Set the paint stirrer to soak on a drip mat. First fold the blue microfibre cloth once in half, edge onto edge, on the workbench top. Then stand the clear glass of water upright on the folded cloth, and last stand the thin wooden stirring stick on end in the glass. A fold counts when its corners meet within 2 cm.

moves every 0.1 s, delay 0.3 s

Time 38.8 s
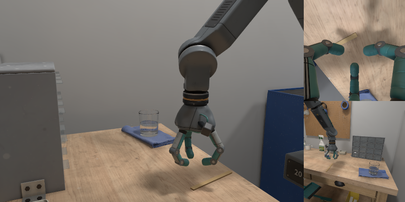C511 R531572397500600501408500540039t500472632i523513632m477514632e585453407

hold
hold
R500500500
R500505500
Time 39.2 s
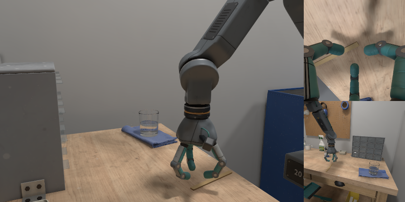C511 R531576396500600500408500540040t500472632i524514632m476514632e583455406

R500511500
R501517500
R501520500
R501519500
R501515500
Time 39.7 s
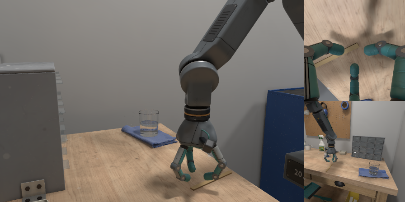C511 R531578396500600500408500540040t500472632i524514632m476514632e581456406

R500509500
hold
R500502500
R500501500i501501501m500500501
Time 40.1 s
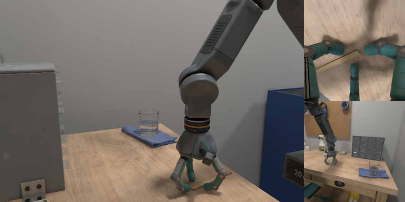C511 R531585396500600500408500540040t500472632i524514632m476514632e578459405

Rt500500501
R500500500t500505501i497498501m503498501
Ri496498501
R500500501m504498500
Rt500503500i496498500m504498500
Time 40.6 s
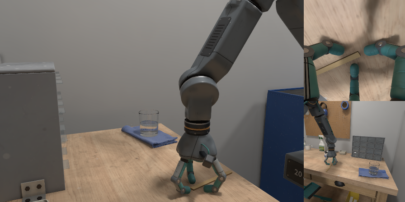C511 R531585396500600500408500540038t500473632i523513632m476514632e578459405

Rt500503500i496498500m504498500
Ri496498500m504498500
Rt500503500i496498500m504498500
Rt500503500i496498500m504498500
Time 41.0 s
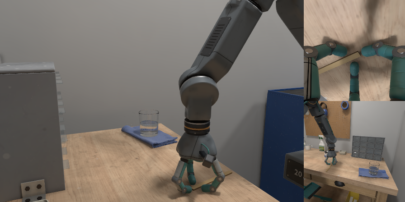C511 R531585396500600500408500540027t500478632i518511632m481511632e578459405

Rt500504500i496498500m504497500
Rt500504500i496498500m504497500
Rt500504500i496498500m504498500
Rt500504500i496498500m504498500
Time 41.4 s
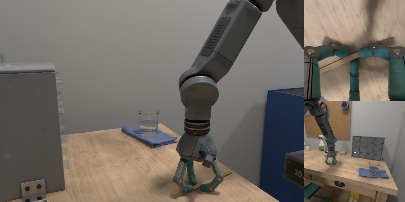C511 R531585396500600500408500540018t500482632i514508632m486509632e578459405

Rt500499500i496498500m500500501
Rt500501499i498499498m502498498
Rt500503498i497498497m504497497
R501500500t500503498
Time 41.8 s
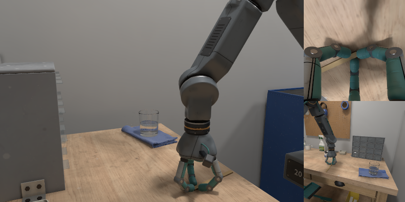C511 R531585396500600500408500540012t500485633i511507633m488507633e578459405

Rt500504498m505497497
hold
hold
R500494500
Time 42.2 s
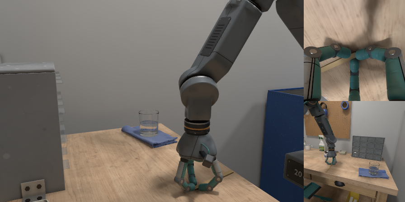C511 R531585396500600500408500540011t500484632i509506631m488507632e578459405

R500488500
R499482502499500501500
R498478505498500502500
R495472512496499504500
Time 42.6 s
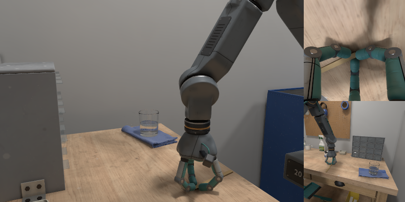C511 R531584396500600500408500540010t500485632i509506631m489508632e579458405

R492465519495498507500
R489456526493497510500
R488450529491496511500
R487447532490496512500i498499500m503495497
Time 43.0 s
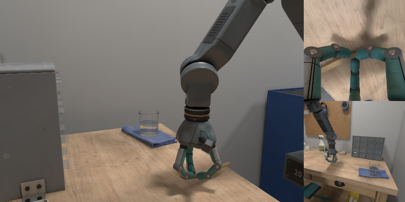C511 R530575399496600496408497539010t500485632i509506631m489508632e585453409

R486446532490496512500
R485446533490496513500
R485447534489496513500
R484449537489496513500
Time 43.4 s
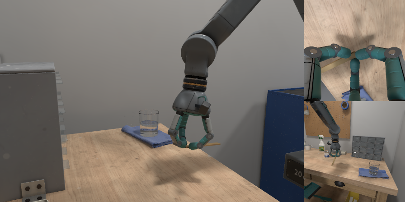C511 R525557409482597485407489536010t500485632i509506632m489508632e597446418

R482453540488496513500
R479458544488496513500
R477465548488496513500
R475472552488496513500
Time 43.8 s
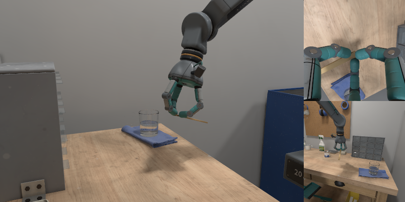C511 R519539421469590471408479533010t500485632i509505632m489507632e605443425

R473478554488496513500
R472485556488496512500
R472490557488496512500
R472492558488496512500
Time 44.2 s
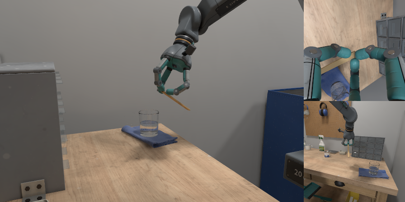C511 R510528438458580457410470533010t500485632i509505632m489507632e602445435

R472493558488496512500
R472494557488496511500
R473495555488496511500
R476499548489497509500
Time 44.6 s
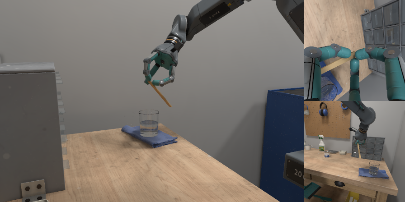C511 R500524457450566444413463533010t500485632i509505632m489507632e592455451

R480502540491498507500t500504497i499500500m503494497
R486507527
R491509516498500503500
R496507507
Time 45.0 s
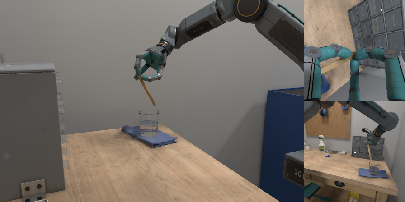C511 R492523475446553434416458535010t500485632i509505632m489507632e584471466

hold
hold
hold
hold
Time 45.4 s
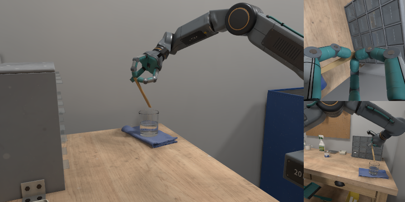C511 R489525479445550433417457535010t500484632i508506632m488507633e581477470

hold
hold
R500499498
hold
R500499498
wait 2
R502505500499500500500
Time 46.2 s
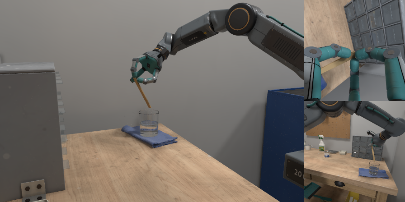C511 R489526479445550433417457535010t500484632i508506632m488507633e581477470

R503513502498500501500
R505523505497500502500
R506529507497500503500
R507532508496500503500
R508533508496500504500
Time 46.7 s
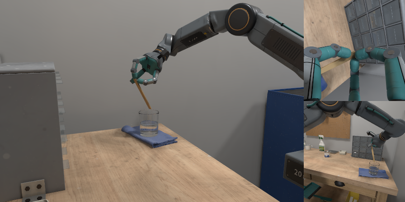C511 R490528479445549432417457536010t500484632i508506632m488507633e581478471

R507530507496500503500
R506526506497500503500
R504519504
R504515503
